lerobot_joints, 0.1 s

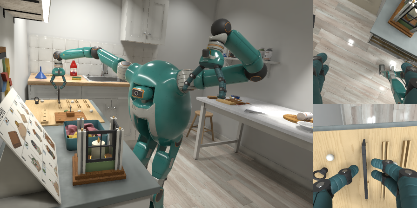R joints 89 117 -109 54 -54 77 -26, 215 -791 127, 0 0 -100, -91 42 0, 22, tips 0 -20 145, 12 19 146, -12 19 146. L joints 117 124 -68 117 -67 100 -67, 325 453 338, 30 0 -95, 0 -100 0, 126, tips 0 75 145, 12 -74 147, -12 -74 147. Torso joints 455. Base. Camera 1033 780 451, -78 -58 -23, -62 78 10
{"right_j1.pos": 88.6, "right_j2.pos": 117.1, "right_j3.pos": -109.3, "right_j4.pos": 54.4, "right_j5.pos": -53.8, "right_j6.pos": 76.6, "right_j7.pos": -26.4, "right_grip.pos": 17, "right_thumb_x.pos": 0.0, "right_thumb_y.pos": -20.0, "right_thumb_z.pos": 145.5, "right_index_x.pos": 11.5, "right_index_y.pos": 18.9, "right_index_z.pos": 146.3, "right_middle_x.pos": -11.5, "right_middle_y.pos": 18.7, "right_middle_z.pos": 146.2, "left_j1.pos": 116.6, "left_j2.pos": 124.5, "left_j3.pos": -67.8, "left_j4.pos": 116.6, "left_j5.pos": -66.5, "left_j6.pos": 99.6, "left_j7.pos": -67.0, "left_grip.pos": 100, "left_thumb_x.pos": 0.0, "left_thumb_y.pos": 75.1, "left_thumb_z.pos": 145.4, "left_index_x.pos": 11.5, "left_index_y.pos": -74.1, "left_index_z.pos": 146.5, "left_middle_x.pos": -11.5, "left_middle_y.pos": -74.1, "left_middle_z.pos": 146.5, "t1.pos": 454.7, "forward.pos": 0.0, "left.pos": 0.0, "turn_left.pos": 0.0}

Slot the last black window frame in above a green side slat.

{"right_j1.pos": 88.6, "right_j2.pos": 117.1, "right_j3.pos": -109.3, "right_j4.pos": 54.4, "right_j5.pos": -53.8, "right_j6.pos": 76.6, "right_j7.pos": -26.4, "right_grip.pos": 10, "right_thumb_x.pos": 0.0, "right_thumb_y.pos": -15.0, "right_thumb_z.pos": 145.5, "right_index_x.pos": 11.5, "right_index_y.pos": 14.9, "right_index_z.pos": 146.3, "right_middle_x.pos": -11.5, "right_middle_y.pos": 14.7, "right_middle_z.pos": 146.2, "left_j1.pos": 116.6, "left_j2.pos": 124.5, "left_j3.pos": -67.8, "left_j4.pos": 116.6, "left_j5.pos": -66.5, "left_j6.pos": 99.6, "left_j7.pos": -67.0, "left_grip.pos": 100, "left_thumb_x.pos": 0.0, "left_thumb_y.pos": 75.1, "left_thumb_z.pos": 145.4, "left_index_x.pos": 11.5, "left_index_y.pos": -74.1, "left_index_z.pos": 146.5, "left_middle_x.pos": -11.5, "left_middle_y.pos": -74.1, "left_middle_z.pos": 146.5, "t1.pos": 454.7, "forward.pos": 0.1, "left.pos": 0.1, "turn_left.pos": 0.0}
